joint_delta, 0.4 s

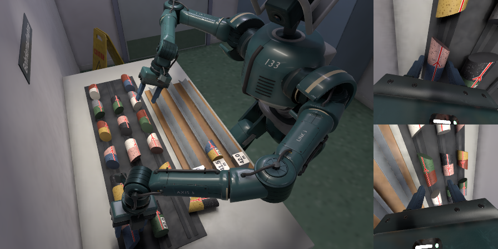R joints 102 54 -100 124 -112 76 -18, 469 -196 111, 48 1 -88, 88 1 48, 56. L joints 85 30 -91 58 81 -71 -60, 656 245 27, 27 0 -96, -96 0 -27, 55. Torso joints 305. Base. Camera 623 591 732, -27 -66 -70, -92 39 -1

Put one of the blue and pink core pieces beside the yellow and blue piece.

L501499498501496498502476 B500500500
